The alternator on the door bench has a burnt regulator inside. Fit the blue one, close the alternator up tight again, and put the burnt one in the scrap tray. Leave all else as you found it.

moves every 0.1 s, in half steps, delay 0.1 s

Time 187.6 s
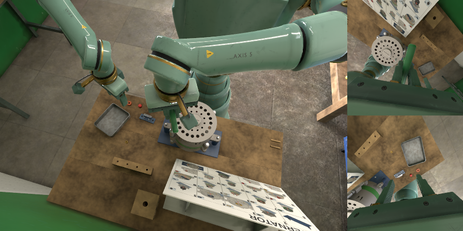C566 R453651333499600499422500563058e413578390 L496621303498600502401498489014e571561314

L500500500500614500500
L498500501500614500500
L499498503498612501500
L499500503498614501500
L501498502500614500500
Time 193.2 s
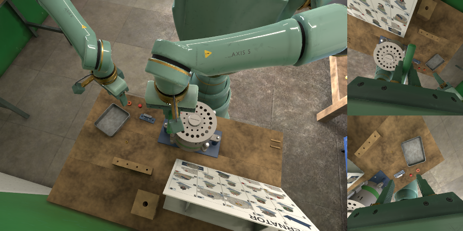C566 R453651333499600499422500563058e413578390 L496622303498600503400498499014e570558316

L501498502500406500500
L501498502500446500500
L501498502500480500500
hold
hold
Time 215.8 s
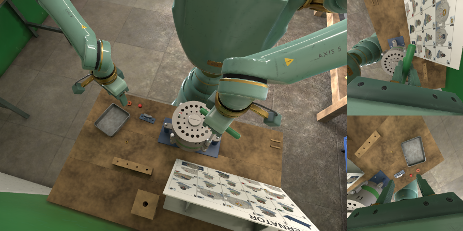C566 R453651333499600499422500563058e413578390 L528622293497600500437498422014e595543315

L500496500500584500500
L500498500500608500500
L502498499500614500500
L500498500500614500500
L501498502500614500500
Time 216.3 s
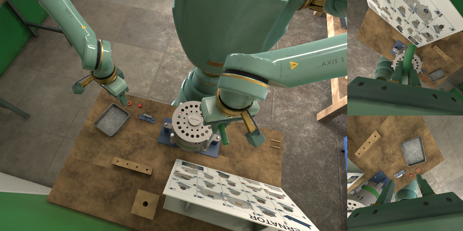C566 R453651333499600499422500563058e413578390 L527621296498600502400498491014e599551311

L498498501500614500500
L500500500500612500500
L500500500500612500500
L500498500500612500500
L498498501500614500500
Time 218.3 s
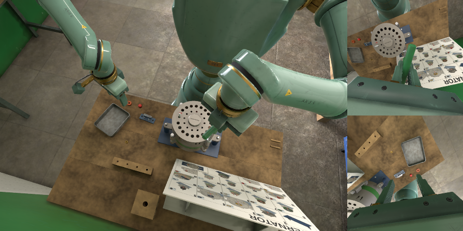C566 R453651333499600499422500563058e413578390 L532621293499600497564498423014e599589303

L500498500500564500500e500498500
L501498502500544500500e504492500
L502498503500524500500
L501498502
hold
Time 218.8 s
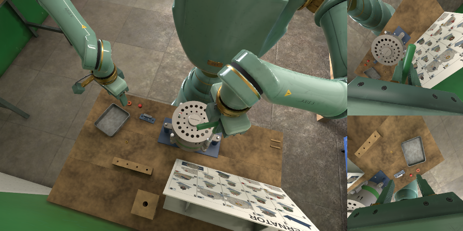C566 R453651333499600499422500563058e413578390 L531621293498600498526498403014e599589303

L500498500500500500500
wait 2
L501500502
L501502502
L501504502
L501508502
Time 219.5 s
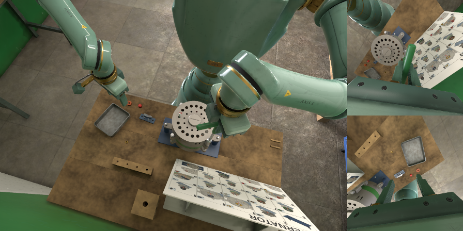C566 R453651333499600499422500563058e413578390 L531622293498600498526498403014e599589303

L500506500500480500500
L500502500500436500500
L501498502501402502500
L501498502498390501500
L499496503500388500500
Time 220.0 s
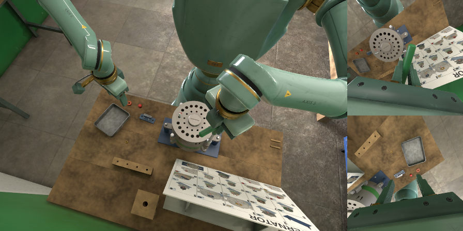C566 R453651333499600499422500563058e413578390 L532623293499600497561499421014e600586303

L498496501500386500500
L498496501500384500500
L501496502500386500500
L501496502500388500500
L498496501500386500500
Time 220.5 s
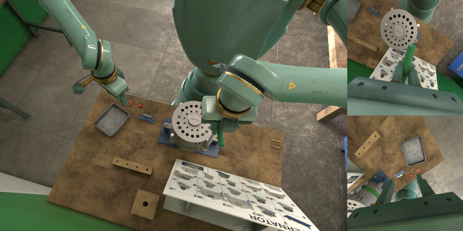C566 R453651333499600499422500563058e413578390 L534623296502600498599499511014e602575304

L498496501500386500500
L498496501500386500500
L500496500500388500500
L500496500500386500500
L500496500500386500500
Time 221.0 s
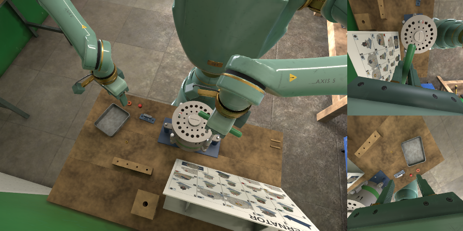C566 R453651333499600499422500563058e413578390 L531623299503600501541498591014e602564306

L500498500500388500500
L502498499500388500500
L503498501500388500500
L501496502500386500500
L501496502499384498500
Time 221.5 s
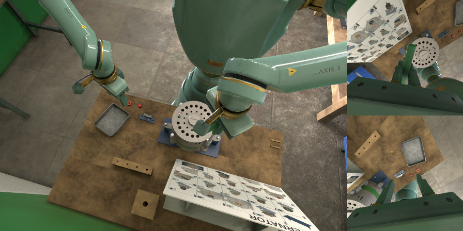C566 R453651333499600499422500563058e413578390 L528623298501600503444497583014e600553310

L501496502499384498500e486472516
L501496502499386498500e494490506
L501496502500386500500e497496502
L503498501500388500500e500500500
L501498502500388500500e496492505
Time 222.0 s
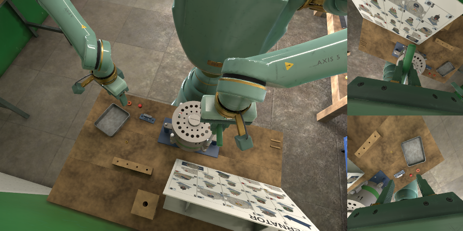C566 R453651333499600499422500563058e413578390 L527623296498600502400498493014e597548313

L501498502500386500500
L501496502500406500500
L501490502500450500500
L501486502
L500486500500512500500
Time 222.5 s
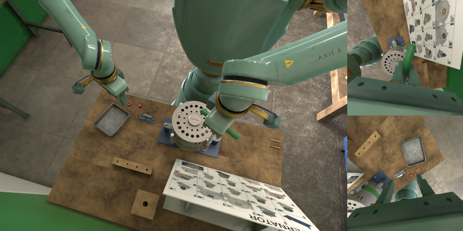C566 R453651333499600499422500563058e413578390 L528623293497600500438498422014e595543316

L500492500500554500500
L500496500500594500500
L500498500500612500500
L500498500500614500500
L501498502500614500500
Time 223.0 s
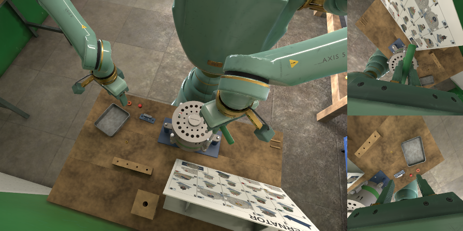C566 R453651333499600499422500563058e413578390 L527621294497600502406498466014e598548312

L499498503500614500500
L499500503500614500500
L498500501500614500500
L499498503500614500500
L501498502500614500500
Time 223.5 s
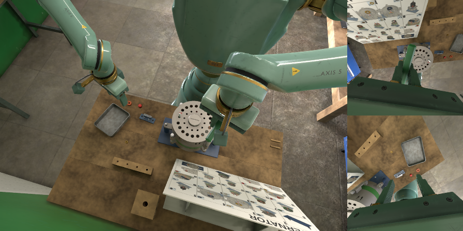C566 R453651333499600499422500563058e413578390 L527621298500600503423498564014e601560307

L501498502500614500500
L501500502498612501500
L499500503498614501500
L501500502499614498500
L501498502499614498500
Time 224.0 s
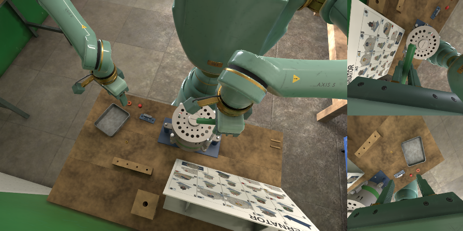C566 R453651333499600499422500563058e413578390 L531621299502600501515498599014e602571304

L501498502500614500500
L499498503500612500500
L501500502500614500500
L501500502500614500500
L501498502500614500500
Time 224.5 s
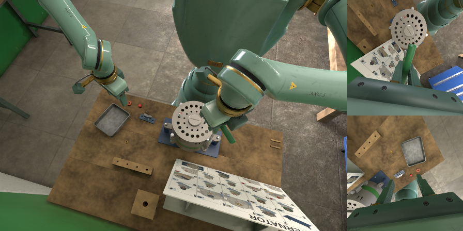C566 R453651333499600499422500563058e413578390 L533621297503600498593498538014e601581303

L501498502500614500500
L501498502500614500500
L501498502498614501500e498518501
L501498502500608500500e500502500
L503498501500596500500e500496500
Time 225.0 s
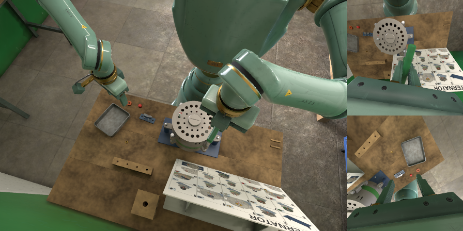C566 R453651333499600499422500563058e413578390 L533621294500600497580498440014e599589303

L500498500500578500500e500498500
L500498500500558500500
L500498500500538500500e500500500
L500498500500518500500
hold
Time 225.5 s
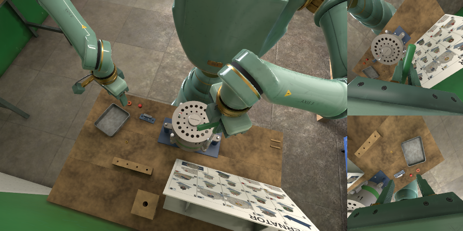C566 R453651333499600499422500563058e413578390 L531621293498600498528498404014e599589303

L501498502
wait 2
L501498502
L502500503
L502504503500502500500
L501508502
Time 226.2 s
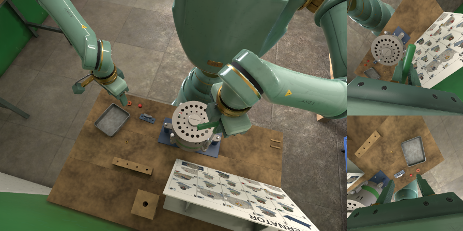C566 R453651333499600499422500563058e413578390 L531621293498600498526498403014e599589303

L500508500500486500500
L499504503500444500500
L499500503500406500500
L499496503500390500500
L501496502500384500500
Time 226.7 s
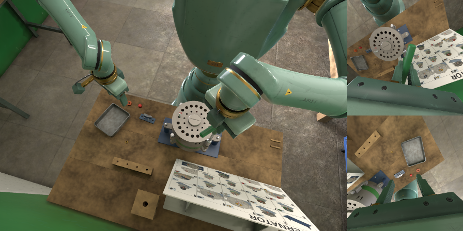C566 R453651333499600499422500563058e413578390 L532623294499600497566498425014e600587303

L501496502500384500500
L501496502500386500500
L498496501500386500500e502462503
L498498501500386500500
L498498501500384500500
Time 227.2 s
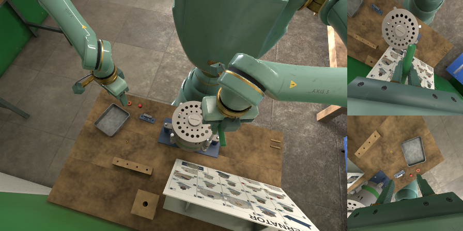C566 R453651333499600499422500563058e413578390 L534623297502600498598499518014e602576304

L500498500500384500500
L500496500500386500500
L500496500500386500500
L500496500500386500500
L500496500500384500500
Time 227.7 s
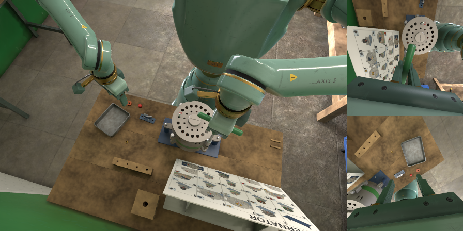C566 R453651333499600499422500563058e413578390 L531623299503600501533498594014e602565306

L501496502500386500500
L501496502500386500500
L501496502500386500500
L501496502499386498500
L501496502500386500500
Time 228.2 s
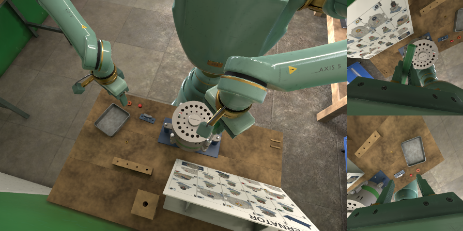C566 R453651333499600499422500563058e413578390 L528623299500600503436498576014e600554309

L501496502500386500500e485468517
L503496501500386500500e493486507
L502498499500386500500e495494503
L500498500500384500500e496500500
L501498502500400500500e498498501
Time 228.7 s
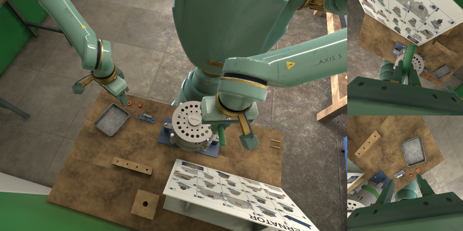C566 R453651333499600499422500563058e413578390 L527623295498600502401498483014e597547313

L501498502500440500500
L501498502
hold
L501498502500500500500
hold
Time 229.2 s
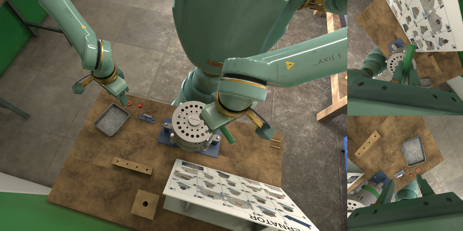C566 R453651333499600499422500563058e413578390 L527623294497600501414498449014e597547313

R507498500 L501494502
R527498495 L501486502
R551496487 L509472504500502500500
R577492480 L537450510500512500500
R595488475 L562432515500520500500
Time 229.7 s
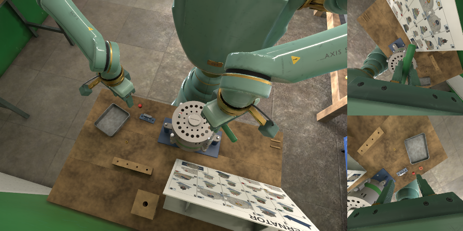C566 R460650331499600499422500563058e414577386 L528619295497600501413498450014e598545314

R603486475 L579428521501524502500
R604488477 L585438522500524500500
R601490476 L587458525502524499500
R604492474 L594474528502524499500
R604492474 L602488530502524499500
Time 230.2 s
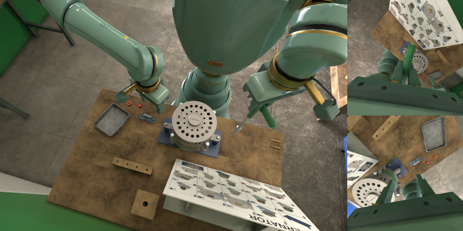C566 R486647324499600500422499563058e426576365 L549604301497600501405497469014e619539319

R607492475 L606496530501522497500
R607494475 L600498531501522497500
R601500476 L586498528502520499500
R584506480 L562498520502514499500
R563510484 L536498513502508499500
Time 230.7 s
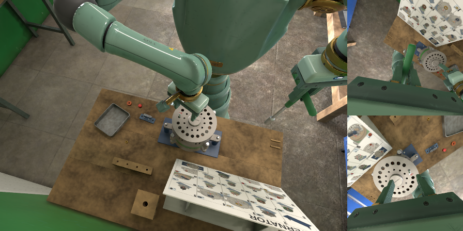C566 R513647318499600500422499563058e446577347 L573603309497600502401497488014e645544328

R531512490 L513498506
R510512496
hold
hold
hold
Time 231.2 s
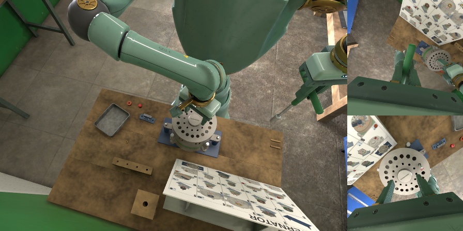C566 R520649316499600499422500563058e454579342 L576603310497600503401498490014e649546330

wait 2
L501498502
hold
R500508500
R501518497
R501526497
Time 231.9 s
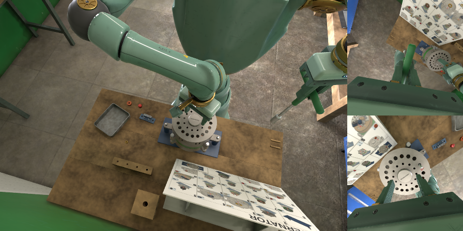C566 R520650316499600499422500563058e454579342 L576603310497600503401498490014e649546330

R499528498
R500524500
R501516502
hold
hold
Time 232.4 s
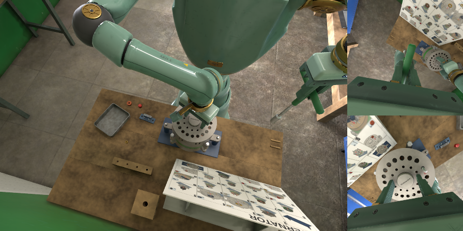C566 R520656315499600499422500563058e454583342 L576603310497600503401498490014e649546330

R500498500500500500460
R500500500500500500460
R500500500500500500490
R500500500500500500490
R500500500500500500490
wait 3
R498498501
R498494501
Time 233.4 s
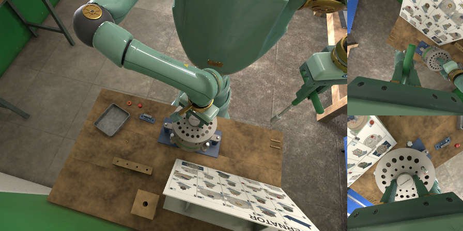C566 R520656315499600500422500563045e454583341 L576603310497600503401498490014e649546330

R500492500
R501488502
R501488502
R501490502
R500492500
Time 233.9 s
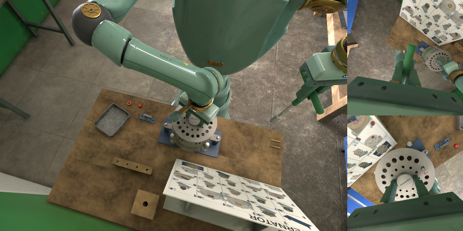C566 R520655315499600500422500563045e454583342 L576603310497600503401498490014e649546330

R500492500
hold
hold
R501484502
R499472503
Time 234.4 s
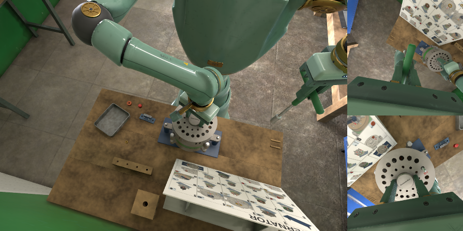C566 R520655315499600500422500563045e454582342 L576603310497600503401498490014e649546330

R499460503
R499450503
R502448503
R503450501
R503450501
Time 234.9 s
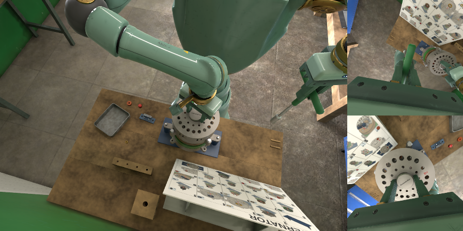C566 R520644316499600500422500563045e454576342 L576603309497600503401498490014e649546330

R500450500
R499450503
R498448501
R500444500
R494440499
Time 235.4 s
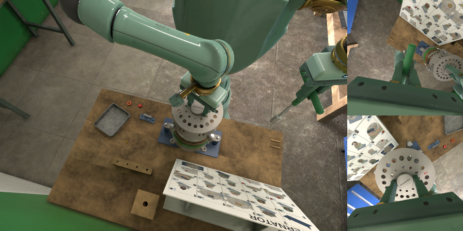C566 R520632315499600500422500563045e453569344 L576603309497600503401498490014e649546330

R471440495498502501500
R443448489498506501500
R416466482500508500500e445490537
R397480480500508500500
R391486477500508500500
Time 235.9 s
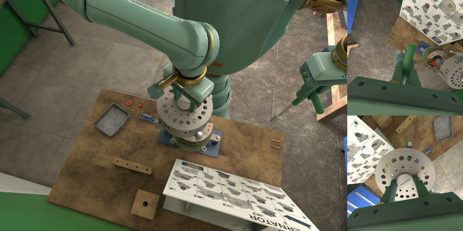C566 R506620312499600499424500565045e447562350 L576603310497600503401498490014e649546330

R393488478500510500500
R397498480500510500500 L501498502
R402514484499508503500
R412536485499508503500
R425558486500510500500
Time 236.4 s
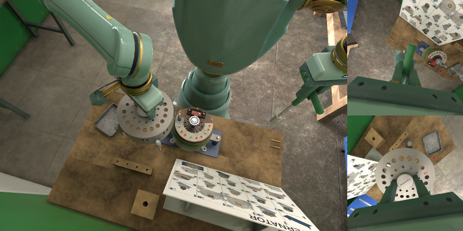C566 R480622307499600499429500571045e433563361 L576603309497600503401498490014e649546330

R436576489500510500500
R441586490500508500500
R445584492500508500500
R452576495500508500500
R463554497
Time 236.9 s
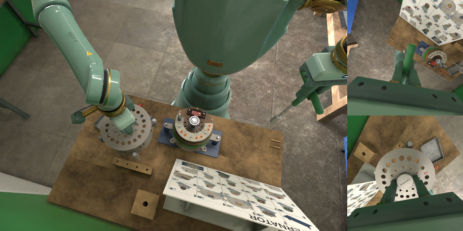C566 R463643303500600500435500576045e427574364 L576603309497600503401498490014e649546330

R478532499499502503500
R491512501
hold
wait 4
R501492502
hold
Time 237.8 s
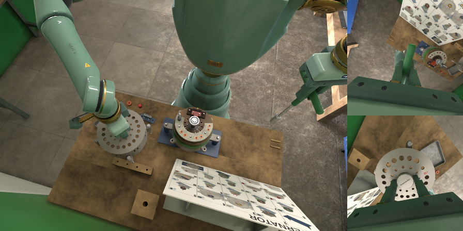C566 R459650303498600499437499577045e426579365 L576603309497600503401498490014e649546330

R501494502
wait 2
R502502499e499506498 L501502502e499506498
R502516499e498520497 L501516502e500520496
R500534500502500499500e494536494 L500534500e499536491
R500540500e492544495 L500542500e501544490
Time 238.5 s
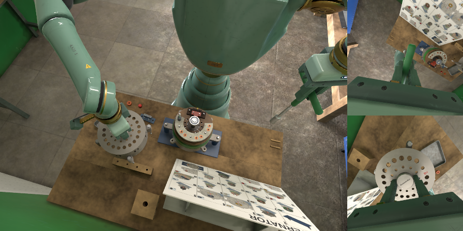C566 R460651303498600499436500577045e426581364 L576605310497600503401498490014e649548329

R500536500e491542496 L501540502e500542493
R501520502e490530499 L500524504e501532497
hold
hold
R501492502
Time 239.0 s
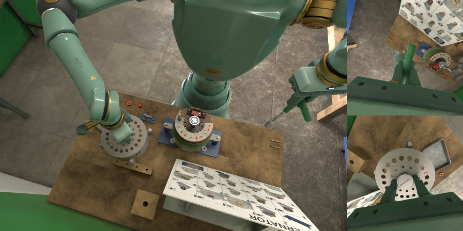C566 R459660302499600500437499577045e424590363 L576614309497600503401498490014e650557328

L502500503
hold
R496496500498502501500
R475496497
R448496493500504500500
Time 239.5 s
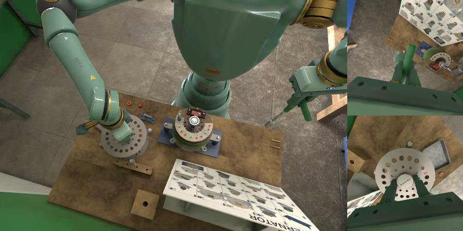C566 R459659302499600500437499578045e424589364 L576613309497600503401498490014e650557328

R421496484500508500500
R404496480498510501500
R400500480498510501500
R406506482498510501500
R408516482498510501500
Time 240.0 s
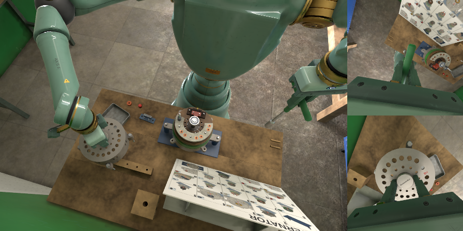C566 R439660298499600499442500581045e421590367 L576613309497600503401498490014e650557328

R417530484498510501500
R436554489498508501500
R461572491498506501500
R482582497
R494578502
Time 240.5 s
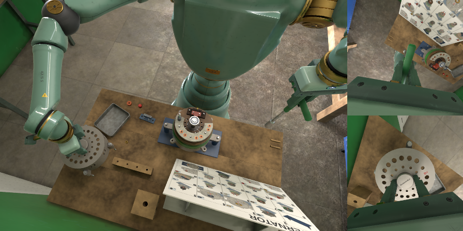C566 R420672294499600499448501586045e423598364 L576613310497600503401498490014e650557328

R499562503
R501540502
R500522500
R500510500
R503500501
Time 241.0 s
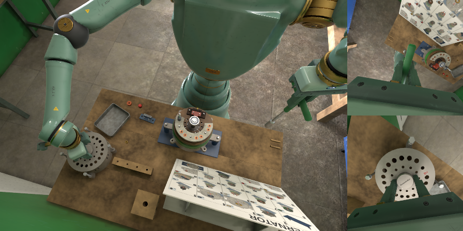C566 R419687294499600498449501586045e426606362 L576613309497600503401498490014e650557328

R503498501500500500500
hold
hold
R501500502500500500515
R501500502500500500513
